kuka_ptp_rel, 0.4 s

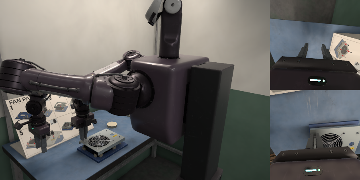R joints 96 -5 -113 74 -68 12 -10, 475 76 76, 0 1 -100, 0 -100 -1, 8. L joints 103 41 -124 86 -66 11 44, 534 270 81, 0 0 -100, 100 -1 0, 45. Torso joints 733. Base. Camera -313 646 622, 60 -75 -29, -77 -63 3

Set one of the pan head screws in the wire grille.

R: PTP_REL {A1 -0.44, A2 -0.11, A3 -0.29, A4 -0.30, A5 0.31, A6 -0.22, A7 -0.14}
R: GRIP(0.0)
L: PTP_REL {A1 -0.04, A2 -0.08, A3 -0.01, A4 -0.13, A5 0.01, A6 0.05, A7 -0.04}
